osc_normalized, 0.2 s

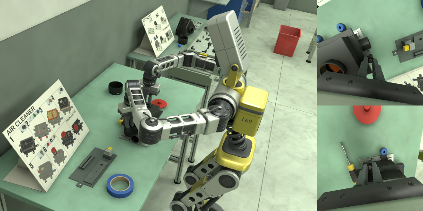R 443 1 104, 0 0 -100, -100 -8 0, 14. L 439 216 108, 1 1 -100, 56 83 1, 14. Base. Camera -61 1363 1075, 25 -79 -56, -92 -38 11

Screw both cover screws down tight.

[0.000, 0.000, 0.000, 0.000, 0.000, 0.656, 0.75, -0.001, -0.002, -0.001, -0.001, 0.000, 0.660, 0.74, 0.000, 0.000, 0.000]
